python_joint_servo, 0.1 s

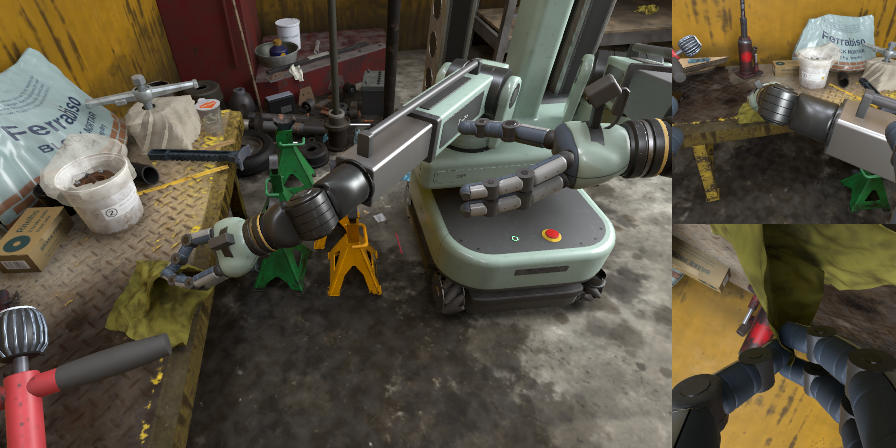R joints 42 94 171 -57 -56 -55, 484 -785 554, -3 -91 -41, 85 19 -48, 0, tips 0 -4 146, 12 5 148, -12 3 147. L joints -29 106 244 76 -81 19, 541 -370 759, -27 -95 -18, -96 28 0, 126, tips 0 75 145, 12 -74 147, -12 -74 147. Torso joints 106. Camera 916 -546 1024, -73 3 -68, 8 100 -4
right.servo_j([0.727, 1.637, 0.171, -1.001, -0.981, -0.960])
right.gripper.move(0.000)
right.move_thumb(0.000, -0.004, 0.146)
right.move_index(0.012, 0.005, 0.148)
right.move_middle(-0.012, 0.003, 0.147)
left.servo_j([-0.506, 1.857, 0.244, 1.335, -1.409, 0.325])
left.gripper.move(0.126)
left.move_thumb(0.000, 0.075, 0.145)
left.move_index(0.012, -0.074, 0.147)
left.move_middle(-0.012, -0.074, 0.147)
torso.move(0.106)

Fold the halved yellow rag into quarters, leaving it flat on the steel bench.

right.servo_j([0.725, 1.633, 0.172, -1.009, -0.981, -0.958])
right.gripper.move(0.001)
right.move_thumb(0.000, 0.011, 0.138)
right.move_index(0.012, -0.008, 0.142)
right.move_middle(-0.012, -0.009, 0.142)
